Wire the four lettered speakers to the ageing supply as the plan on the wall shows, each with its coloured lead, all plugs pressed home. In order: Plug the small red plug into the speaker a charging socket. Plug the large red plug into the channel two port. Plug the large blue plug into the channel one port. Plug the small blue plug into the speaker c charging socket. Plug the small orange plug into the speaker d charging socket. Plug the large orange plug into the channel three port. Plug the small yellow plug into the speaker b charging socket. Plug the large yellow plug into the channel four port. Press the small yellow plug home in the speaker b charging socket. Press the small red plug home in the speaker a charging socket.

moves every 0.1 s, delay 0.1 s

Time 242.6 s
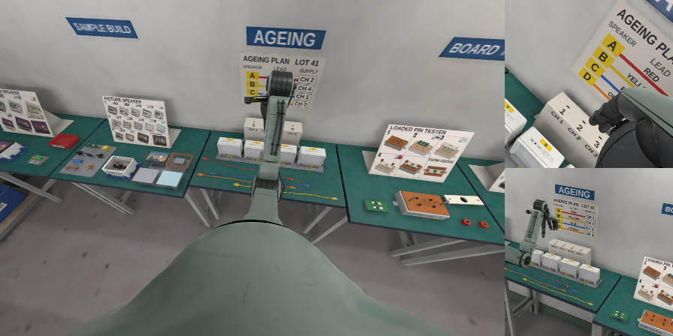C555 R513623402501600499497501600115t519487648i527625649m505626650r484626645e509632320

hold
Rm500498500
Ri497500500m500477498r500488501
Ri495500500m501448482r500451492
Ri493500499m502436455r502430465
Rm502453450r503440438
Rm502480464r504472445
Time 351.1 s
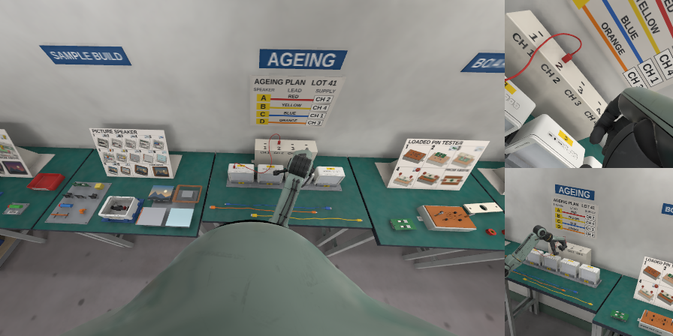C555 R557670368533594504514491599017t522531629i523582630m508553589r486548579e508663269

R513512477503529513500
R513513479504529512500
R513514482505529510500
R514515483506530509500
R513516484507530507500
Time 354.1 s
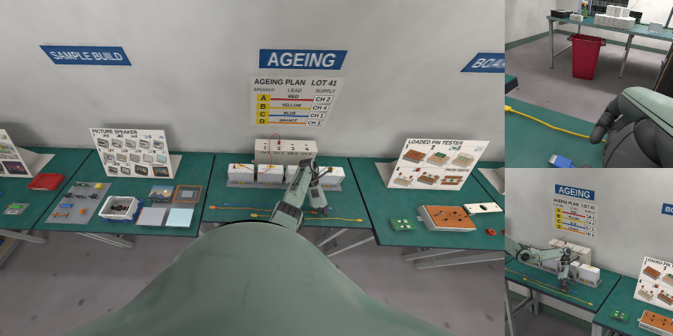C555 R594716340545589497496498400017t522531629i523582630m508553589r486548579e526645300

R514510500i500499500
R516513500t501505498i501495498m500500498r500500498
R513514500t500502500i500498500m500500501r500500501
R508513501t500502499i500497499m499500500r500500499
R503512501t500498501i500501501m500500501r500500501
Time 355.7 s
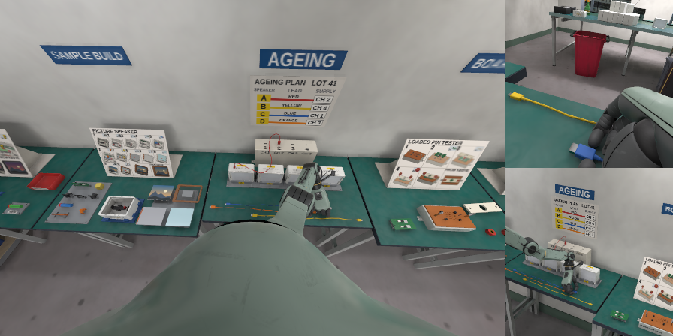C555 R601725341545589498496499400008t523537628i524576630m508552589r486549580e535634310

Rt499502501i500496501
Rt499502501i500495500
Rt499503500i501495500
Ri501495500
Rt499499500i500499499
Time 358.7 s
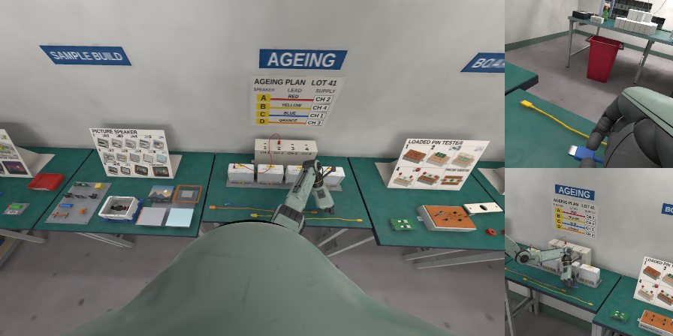C555 R599714341540592503512498401004t523539628i524570630m508553581r486550572e527646298

R492483501497477506500i501496498m500501497r500501498
R491482501496474507500t500505498m500500497r500501497
R490481501495471507500i500495498m500501497
R490480502494469507500r500501498
R489480503493468506500t501505498i501494497
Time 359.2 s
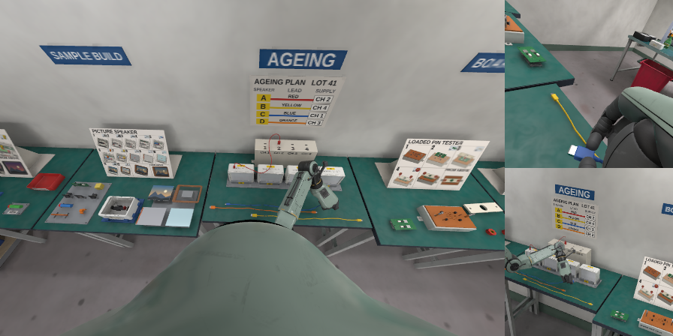C555 R593705342525596512553497415003t523539628i524570631m508553578r486551569e518656284

R488480505493468506500t501506498i501494497m500500499
R488480507492468505500
R488481510491468504500
R486482514489469503500
R484482517489469502500
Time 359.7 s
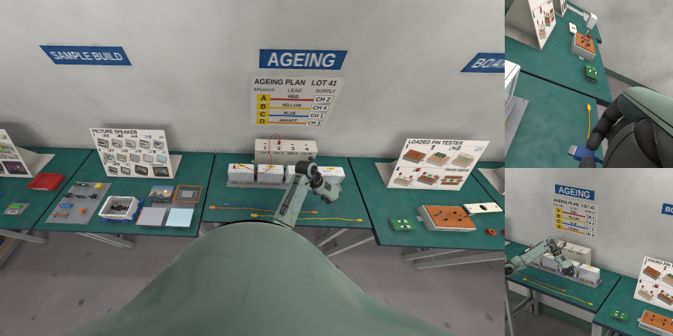C555 R586694345508599507593495462003t523540628i524570631m508554576r486552568e513660275

R484482518489469500500
R485483518489469499500
R485482518489469498500
R485481517489469497500
R485482518489469496500
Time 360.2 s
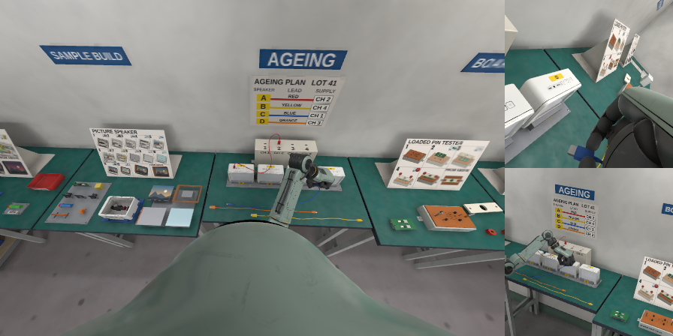C555 R577683354511599487596493529003t523540628i524570631m508554576r486552568e511660276

R484483518490470494500
R483483519492470493500
R482482519492469492500
R482482519493469491500
R481484520494469491500
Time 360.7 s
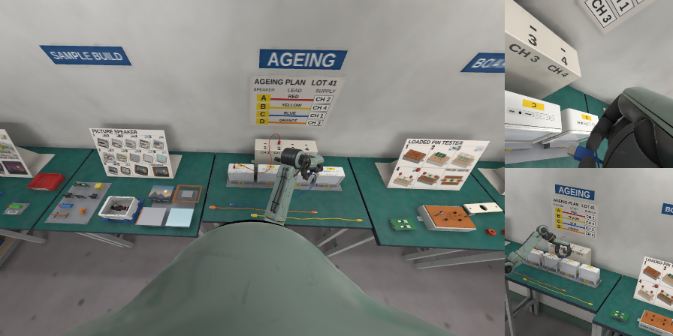C555 R568673364534592482562492578003t523540628i524570631m508554576r486552568e508660277

R479487521496469491500
R478489521497469490500
R476492520499469490500
R474494521500469490500
R473495522501469490500
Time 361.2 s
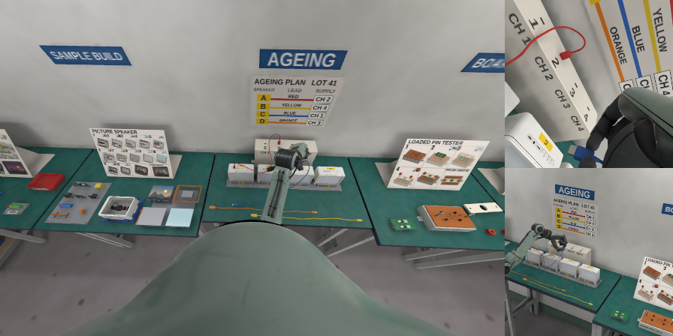C555 R557666377557582504505492600003t523540628i524570631m508554576r486552568e506661274

R472495523502468490500
R473495524504468491500
R473495524505468492500
R474496524506468492500
R474497525507469492500
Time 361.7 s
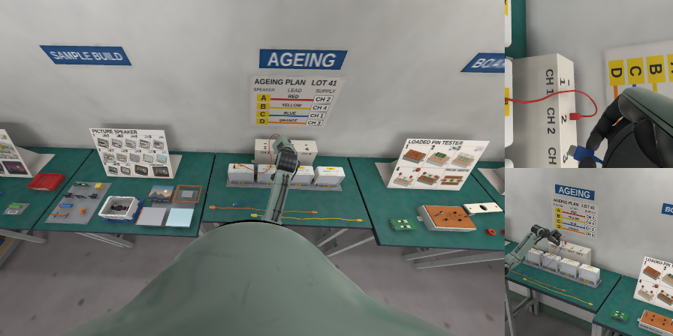C555 R542662392557569544445492583003t523540628i524570631m508554576r486552568e505662272

R475500526507469494500
R475503528507469495500
R476506532508470495500
R476509533508470495500
R477513532507473496500
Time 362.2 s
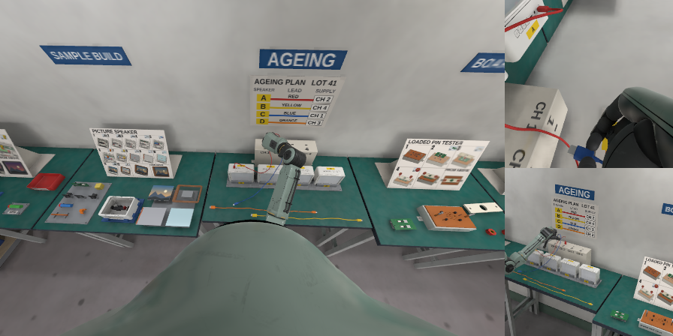C555 R527662410529554579408494539003t523540628i524570631m508554576r486552568e510659279

R480515530506477498500
R484515523505482499500
R489515516503488500500
R494515509501494500500
R498512505
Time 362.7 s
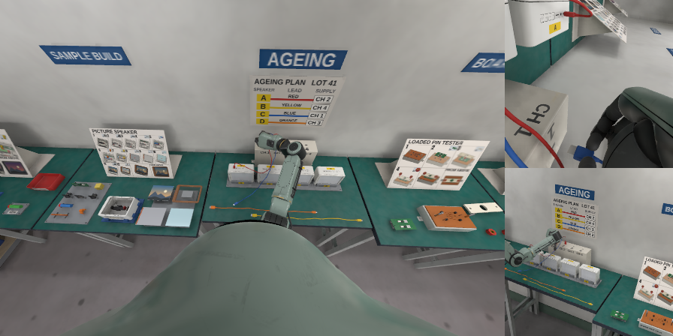C555 R517670424503545589400496505003t523540628i524570631m508554576r486552568e515652293

R500508502500499500500t500505499i501494498
Rt500503499i501496498
Rm500499502r500499502
Ri501496498m500499504r500499503
R499500499m500499504r500499503
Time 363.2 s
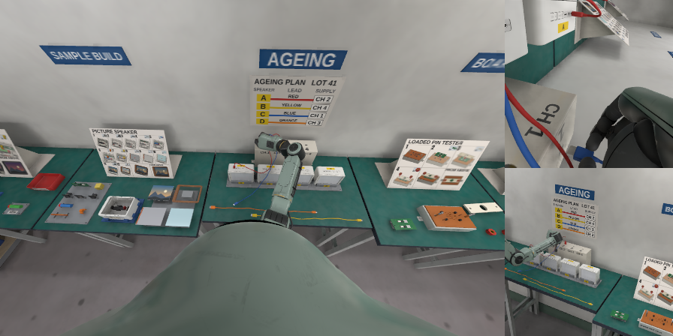C555 R517672425502545589400496504003t523539629i525569631m508553577r486551569e516651295

R496499499m500500503r500499502
R493498498
R489498498499500498500
R487500498499500497500
R488501498499500496500
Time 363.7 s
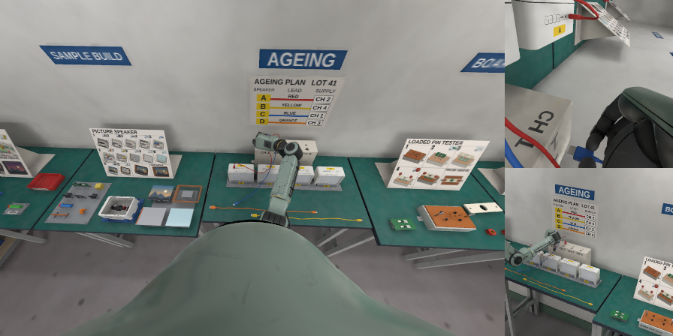C555 R513672424502545589400498504003t523539629i525569631m508553581r486550571e514652294

R489502499499500496500
R494501500
R498500500
hold
hold
R502503502
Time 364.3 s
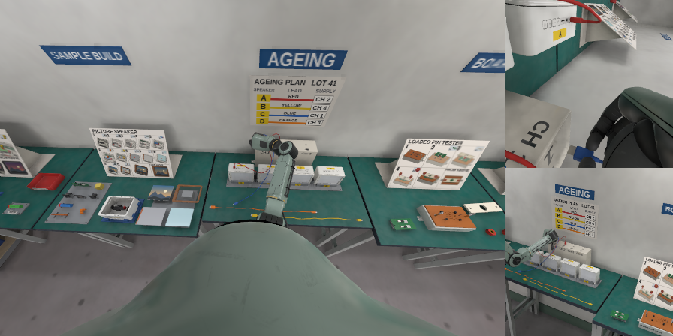C555 R510672424504546589400502504003t523539629i525569631m508553581r486550571e512653293

R505505503
R508504503
R511502503
R512501502
R511501501
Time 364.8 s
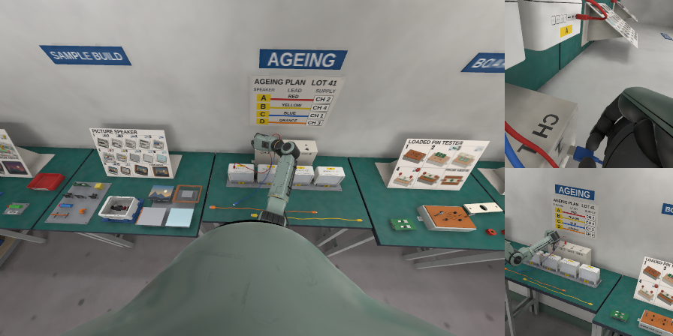C555 R513674425504546589400502504003t523539629i525569631m508553581r486550571e514652295

R508501500
R505500500
hold
R501499500
hold
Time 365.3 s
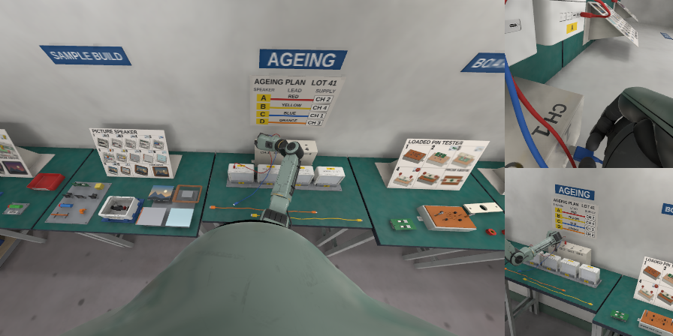C555 R517674425504546589400502504003t523539629i525569631m508553581r486550571e515651296

hold
hold
hold
R501501499
R501502499
R501503499
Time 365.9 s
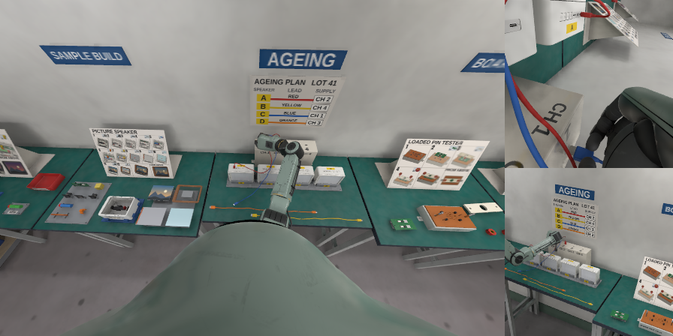C555 R517674425504546589400502504003t523539629i525569631m508553581r486550571e515651296

R500503500
R500503500
Rt500503499r500500501
Rt500504499
Ri500495498m500500499r500500499
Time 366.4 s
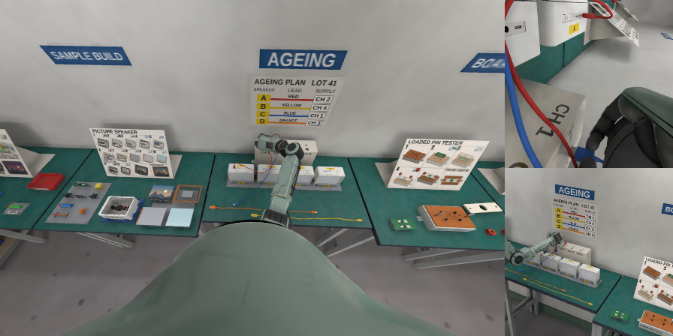C555 R517675425504546589400502504003t522539628i525570631m508553581r486550571e516651296

Rt501505499i501494498m500500497r500501497
Rt501505498i501494497
Rt501506498i501493497m500501497r500501498
Rr500501498
R501499500
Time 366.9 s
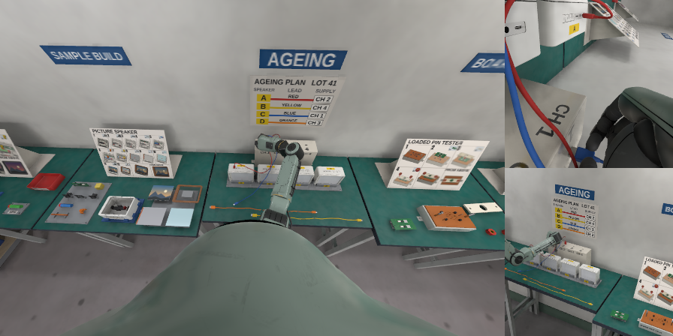C555 R517675425504546589400502504002t522540628i524569631m508553577r486551569e516651296

R501496500m500500499
R500496501500500502500i501494497
R499499500500500503500t501504499i501495498
R499502500t501503499i501496498m500499502r500499502
R500503500m500499504r500499503
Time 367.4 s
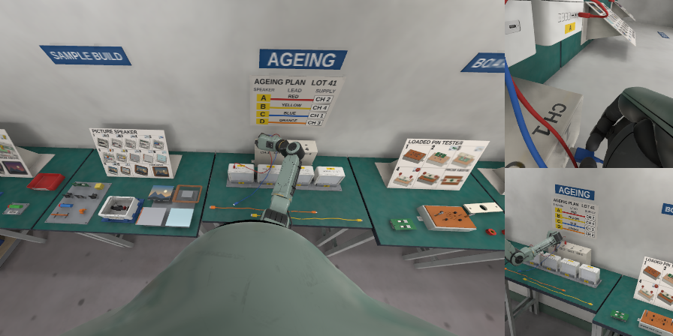C555 R517674425503546589400500504003t522540629i524569632m508554576r486552567e516651296

R500503500r500499503
R500504500m500500503r500499502
Rr500499502
R500503500t501504499i501495498r500500501
Rt501505498i501494497m500500499r500500499
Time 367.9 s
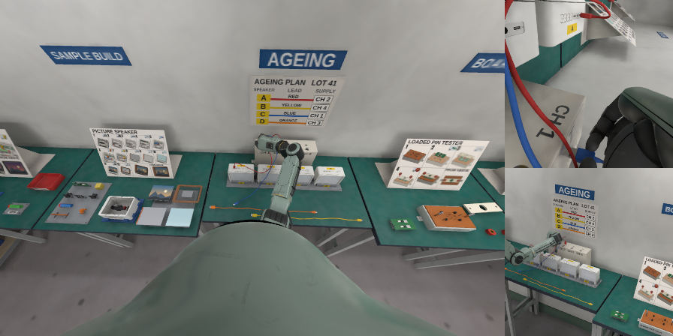C555 R517676425503546589400499504002t522540629i524569632m508553580r487550571e516651296

Rm500500497r500501498
Rt501506498i501493497r500501497
Rm500501497
Ri501493496r500501498
R500500500
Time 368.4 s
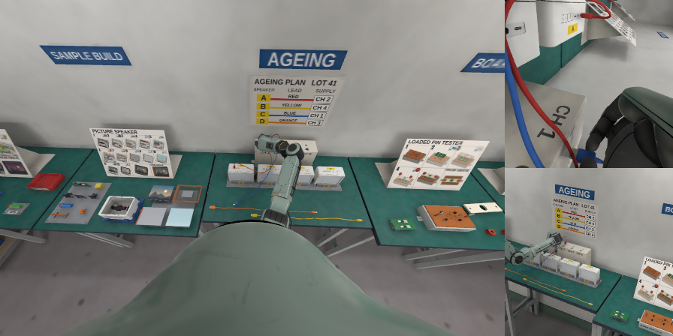C555 R517676425503546589400499504002t521540629i524569632m508553578r486551569e516651296

R500497500m500500499
R500496501i501494497
R500495501t501504499i501495498
Ri501496498m500499502r500499502
Rm500499504r500499503
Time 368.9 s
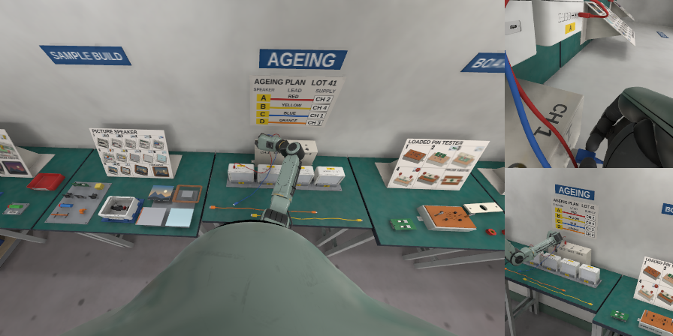C555 R517674425503546588400499504003t522540629i524569632m508554576r486552568e516651296

Rr500499503
Rm500500503r500499502
hold
hold
R500501498500499502500
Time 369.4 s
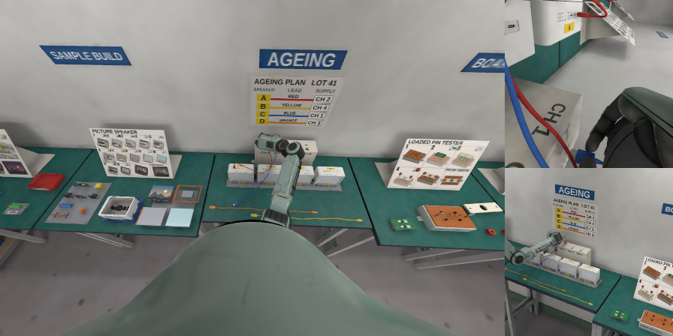C555 R517674425503546589400499504002t522540629i525569632m508553581r487550571e516651296

R500501496501499504500
R500501497501500504500
R500501498
R500501499500500501500
hold
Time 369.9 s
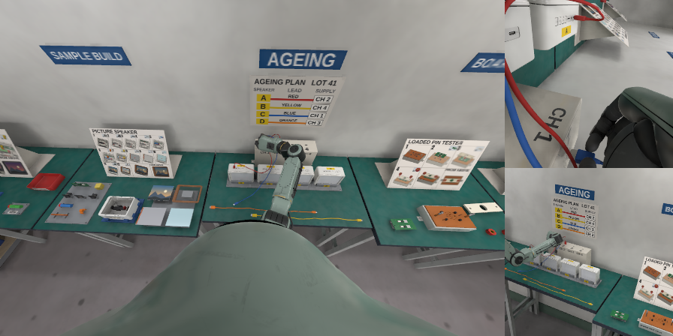C555 R517675424500546589400494503002t522540629i525569632m508553581r487550571e516651295

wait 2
R500501499
R500502499
R500502500
R500502500
R500502500
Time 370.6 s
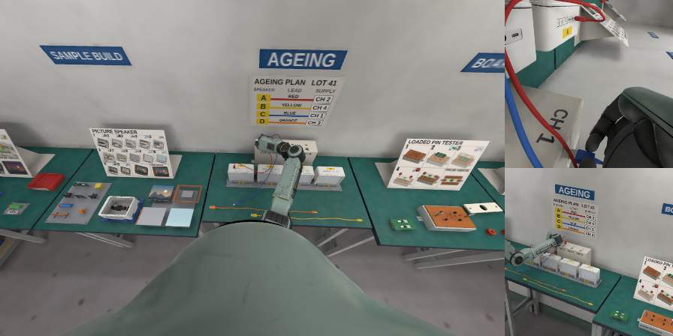C555 R517676424500546589400494503002t522540629i525569632m508553581r487550571e516651295

R500503500r500500501
Rt501505498i501495497
Ri501494497m500500499r500500499
Rt501506498m500500497r500501497
Rt501506497i501493496
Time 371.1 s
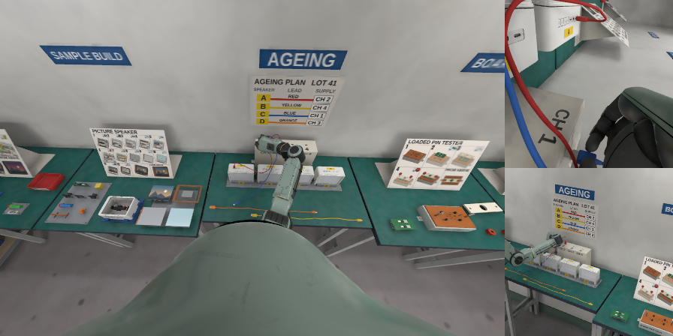C555 R517676424500546589400494503002t522540629i525569632m508553581r487550572e516651295

Rt501507497m500501497r500501497
Rm500501498
hold
R500500501m500500499
R500499501
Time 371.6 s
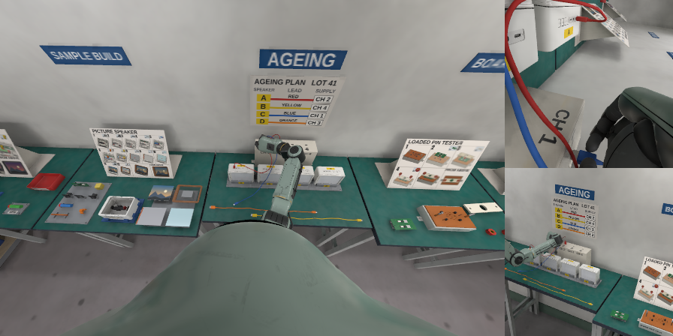C555 R517676424500546589400494503003t521540629i524569632m508554576r486551568e516651295

R500498501t501506498i501493497
Rt501504498i501495498
R498497501501500501500i501496498m500499502r500500502
R496496502i501496498m500499503r500499503
R493497504m500499504r500499503
